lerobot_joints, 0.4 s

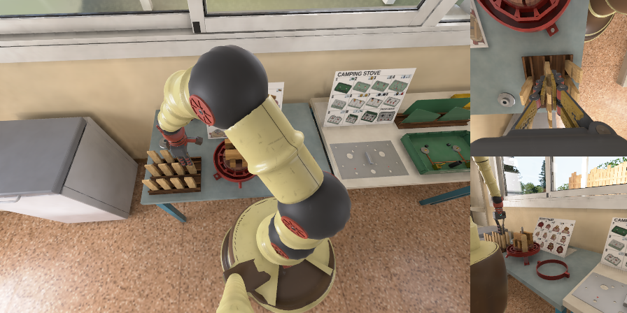R joints -26 8 36 99 1 36 -47, 484 221 927, 0 1 -100, -95 31 0, 10. Torso joints 234. Base. Camera 38 171 1706, 43 -18 -88, -38 -93 0
{"j1.pos": -25.7, "j2.pos": 8.2, "j3.pos": 36.5, "j4.pos": 99.0, "j5.pos": 0.6, "j6.pos": 35.9, "j7.pos": -46.5, "grip.pos": 8, "t1.pos": 233.7, "forward.pos": 0.0, "left.pos": 0.0, "turn_left.pos": 0.0}

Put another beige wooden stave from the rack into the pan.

{"j1.pos": -22.6, "j2.pos": 0.4, "j3.pos": 32.1, "j4.pos": 102.1, "j5.pos": 0.1, "j6.pos": 45.2, "j7.pos": -40.8, "grip.pos": 0, "t1.pos": 233.9, "forward.pos": 0.0, "left.pos": -0.1, "turn_left.pos": 0.0}
